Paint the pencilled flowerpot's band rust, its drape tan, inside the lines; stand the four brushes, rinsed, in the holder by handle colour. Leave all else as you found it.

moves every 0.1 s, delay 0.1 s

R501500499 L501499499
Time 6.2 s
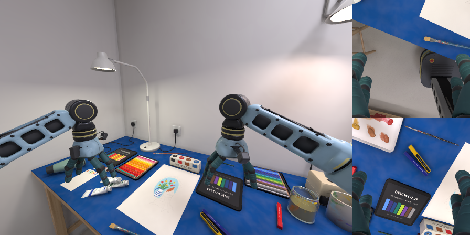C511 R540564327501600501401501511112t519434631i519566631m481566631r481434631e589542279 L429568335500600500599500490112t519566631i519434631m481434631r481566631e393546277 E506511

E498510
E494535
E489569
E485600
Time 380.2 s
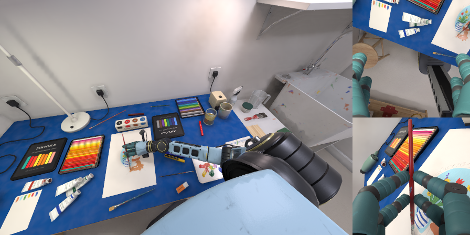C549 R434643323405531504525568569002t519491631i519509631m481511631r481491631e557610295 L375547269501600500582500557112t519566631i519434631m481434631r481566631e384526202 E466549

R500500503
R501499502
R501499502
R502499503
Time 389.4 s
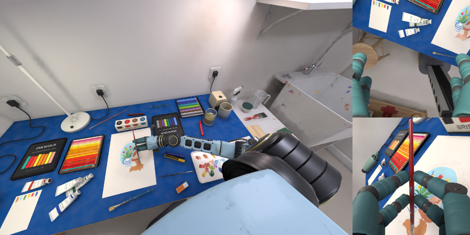C549 R450638328405532504526568569002t519491631i519509631m481511630r481491631e573603298 L375547269501600500582500557112t519566631i519434631m481434631r481566631e384526202 E466549

R531495505
R532496505
R534495504
R534495504
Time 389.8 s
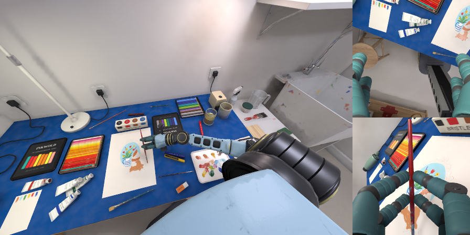C549 R460636329405532504526568569002t519491632i519509631m481510631r481491631e582600296 L375547270501600500582500557112t519566631i519434631m481434631r481566631e384526202 E466549

R534495503
R533496504
R534497505
R534498506
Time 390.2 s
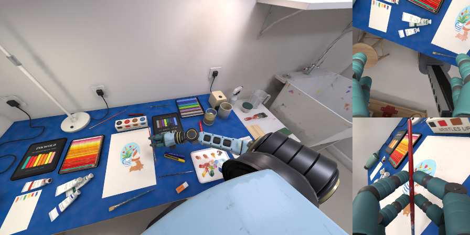C549 R471635331405532504526568569002t519491632i519509631m481510631r481491631e589596292 L375547270501600500582500557112t519566631i519434631m481434631r481566631e384526202 E466549

R535499506
R535498506
R535497506e516489487
R534497505
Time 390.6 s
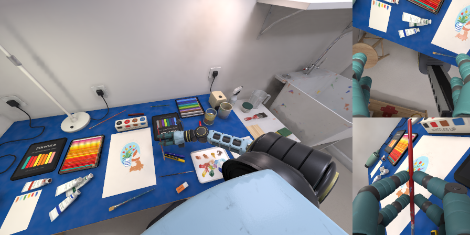C549 R483634333405531504525568569002t519491632i519509631m481510631r481491631e595593286 L375547270501600500582500557112t519566631i519434631m481434631r481566631e384526202 E466549

R534498504
R534499503
R533499504
R532500504
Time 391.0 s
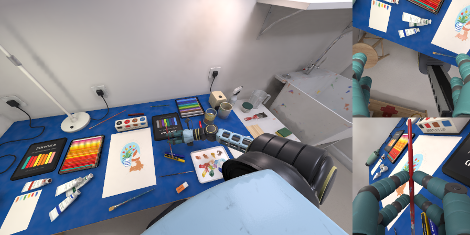C549 R494633335405531504525568569002t519491632i519509631m481510631r481491631e599590282 L375547270501600500582500557112t519566631i519434631m481434631r481566631e384526202 E466549

R532501505
R532501505
R533500505
R534500505
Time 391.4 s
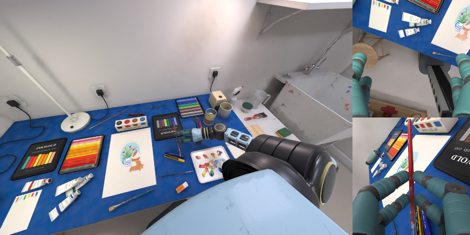C549 R505633337405531504525568569002t519491632i519509631m481510631r481491631e602588277 L375547270501600500582500557112t519566631i519434631m481434631r481566631e384526202 E466549

R535501505
R535502505e505494492
R535502505
R535503505
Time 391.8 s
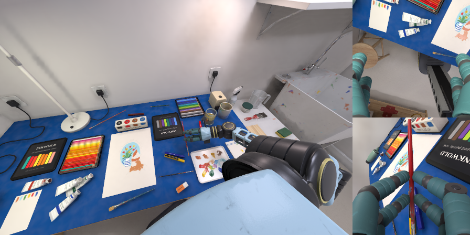C549 R516634338405531504525568569002t519491632i519509631m481510631r481491631e603586274 L375547270501600500582500557112t519566631i519434631m481434631r481566631e384526202 E466549

R534503505t500506497m500494497
R532504506
R531504506
R529505505
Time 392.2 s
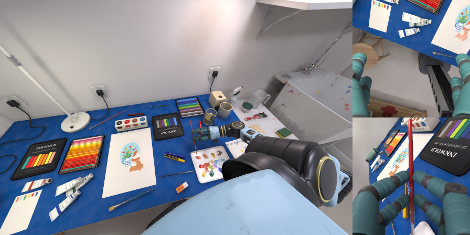C549 R528635341405531504525568569002t519491631i519509631m481510630r481491631e604585273 L374547270500600500582500557112t519566631i519434631m481434631r481566631e384526202 E466549

R526505505e502498502
R521506504
R516507504
R511507502
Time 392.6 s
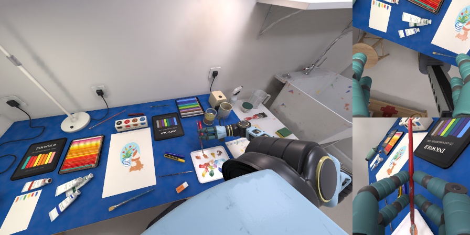C549 R536636342405531504525568569002t519491631i519509631m481510630r481491631e604585273 L374547270500600500582500557112t519566631i519434631m481434631r481566631e384526202 E466549

R508505500
R505503499
hold
hold
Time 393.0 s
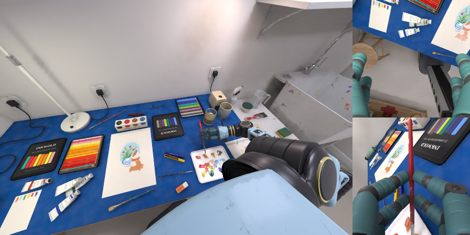C549 R539638343405531504525568569002t519491631i519509631m481510630r481491631e604585274 L374547270500600500582500557112t519566631i519434631m481434631r481566631e384526202 E466549

hold
hold
hold
R499499499
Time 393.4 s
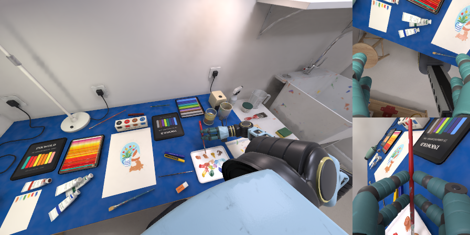C549 R539638343405531504525568569002t519491631i519509631m481510630r481491631e604585274 L374547270500600500582500557112t519566631i519434631m481434631r481566631e384526202 E466549

hold
hold
hold
R500502499
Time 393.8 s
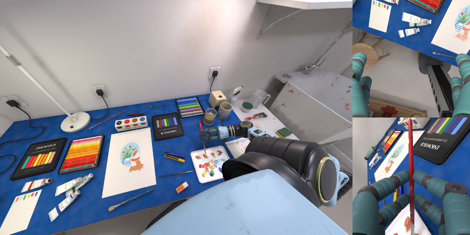C549 R538638343405531504525568569002t519491631i519509631m481510630r481491631e604585274 L374547270500600500582500557112t519566631i519434631m481434631r481566631e384526202 E466549

R500504499
R500505499
R500504499
R500503499
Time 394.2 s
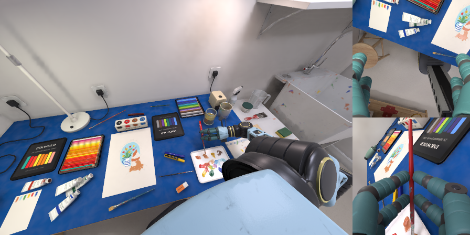C549 R538639343405531504525568569002t519491631i519509631m481510630r481491631e603586274 L374547270500600500582500557112t519566631i519434631m481434631r481566631e384526202 E466549

R499502499
R498501499
R497499499
R497499499
